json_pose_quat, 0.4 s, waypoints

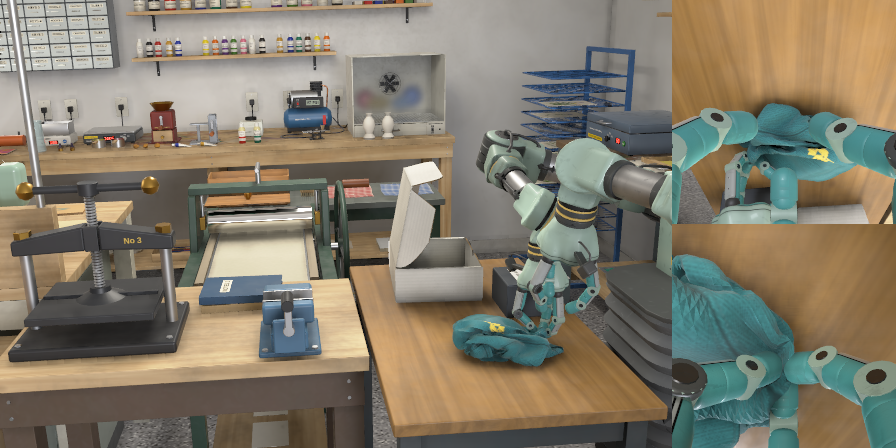R 378 -31 24, 0 3 -100, -100 9 0, 1, tips 0 -9 143, 7 4 142, -7 4 142. L 430 164 170, 7 -24 -97, 89 45 -5, 37, tips 0 26 146, 23 -13 147, -23 -13 146. Base. Camera 848 1256 622, -6 -96 -27, -100 7 -3
{"right": {"position": [0.378, -0.031, 0.024], "rotation": [0.010, -0.675, 0.738, 0.012], "gripper": 0.001, "thumb": [0.000, -0.009, 0.143], "index": [0.007, 0.004, 0.142], "middle": [-0.007, 0.004, 0.142]}, "left": {"position": [0.430, 0.164, 0.170], "rotation": [0.092, 0.516, 0.848, -0.084], "gripper": 0.037, "thumb": [0.000, 0.026, 0.146], "index": [0.023, -0.013, 0.147], "middle": [-0.023, -0.013, 0.146]}, "base": [0.000, 0.000, 0.000]}

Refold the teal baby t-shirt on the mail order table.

{"right": {"position": [0.374, -0.094, 0.059], "rotation": [0.028, -0.645, 0.763, 0.039], "gripper": 0.011, "thumb": [0.000, 0.008, 0.133], "index": [-0.015, -0.009, 0.125], "middle": [0.015, -0.009, 0.125]}, "left": {"position": [0.397, 0.066, 0.115], "rotation": [0.045, 0.639, 0.767, -0.043], "gripper": 0.034, "thumb": [0.000, 0.026, 0.147], "index": [0.022, -0.013, 0.146], "middle": [-0.022, -0.013, 0.146]}}
